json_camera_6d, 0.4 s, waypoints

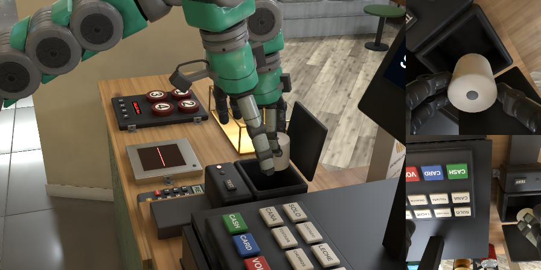R 63 2 700, 22 81 55, -28 -48 83, 126, tips 0 -75 145, 12 74 146, -12 74 147. L 137 10 908, 21 87 45, 39 -50 77, 44, tips 0 31 145, 12 -30 146, -12 -30 146. Camera 771, 2 -87 -50
{"right": {"position": [0.063, 0.002, 0.700], "rotation": [-0.934, 0.337, -0.116, -0.278, -0.485, 0.829], "gripper": 0.126, "thumb": [0.000, -0.075, 0.145], "index": [0.012, 0.074, 0.146], "middle": [-0.012, 0.074, 0.147]}, "left": {"position": [0.137, 0.010, 0.908], "rotation": [-0.897, -0.013, 0.441, 0.388, -0.499, 0.775], "gripper": 0.044, "thumb": [0.000, 0.031, 0.145], "index": [0.012, -0.030, 0.146], "middle": [-0.012, -0.030, 0.146]}}

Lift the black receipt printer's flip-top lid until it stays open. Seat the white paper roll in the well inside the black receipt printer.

{"right": {"position": [0.062, 0.005, 0.695], "rotation": [-0.936, 0.332, -0.119, -0.276, -0.481, 0.832], "gripper": 0.126, "thumb": [0.000, -0.075, 0.145], "index": [0.012, 0.074, 0.146], "middle": [-0.012, 0.073, 0.147]}, "left": {"position": [0.136, 0.049, 0.930], "rotation": [-0.912, -0.070, 0.405, 0.390, -0.461, 0.797], "gripper": 0.030, "thumb": [0.000, 0.020, 0.142], "index": [0.012, -0.021, 0.145], "middle": [-0.012, -0.022, 0.145]}}
